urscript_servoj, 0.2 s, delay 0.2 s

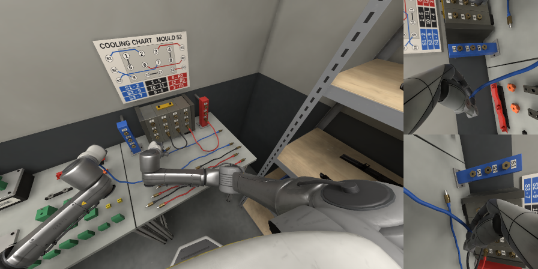R joints 37 5 -63 84 -18 -86 30, 635 30 85, 33 -55 -77, 88 48 4, 0, tips 18 40 123, 19 62 124, 7 48 69, -11 46 61. L joints 18 47 -41 123 -11 -82 9, 599 343 196, 37 71 -60, -88 47 1, 0, tips 18 -40 122, 19 -62 124, 7 -48 69, -11 -46 61. Torso joints 873. Base. Camera 132 -23 712, 65 -22 -73, -32 -95 0
servoj([0.6536, 0.0825, -1.0971, 1.4581, -0.3215, -1.5019, 0.5283]) # right
rq_move(255) # right
set_thumb([0.018, 0.040, 0.123]) # right
set_index([0.019, 0.062, 0.124]) # right
set_middle([0.007, 0.048, 0.069]) # right
set_ring([-0.011, 0.046, 0.061]) # right
servoj([0.3220, 0.8168, -0.7164, 2.1535, -0.1966, -1.4381, 0.1582]) # left
rq_move(255) # left
set_thumb([0.018, -0.040, 0.122]) # left
set_index([0.019, -0.062, 0.124]) # left
set_middle([0.007, -0.048, 0.069]) # left
set_ring([-0.011, -0.046, 0.061]) # left
set_torso([0.873])
set_base([0.000, 0.000, 0.0000])

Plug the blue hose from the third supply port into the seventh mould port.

servoj([0.6657, 0.1852, -1.1170, 1.5760, -0.2536, -1.3585, 0.4267]) # right
set_thumb([0.019, 0.046, 0.121]) # right
set_index([0.020, 0.056, 0.122]) # right
set_middle([0.007, 0.049, 0.068]) # right
set_ring([-0.011, 0.046, 0.060]) # right
servoj([0.3169, 0.8257, -0.7352, 2.1395, -0.1309, -1.2762, 0.1262]) # left
set_thumb([0.019, -0.050, 0.119]) # left
set_index([0.021, -0.051, 0.119]) # left
set_middle([0.007, -0.049, 0.068]) # left
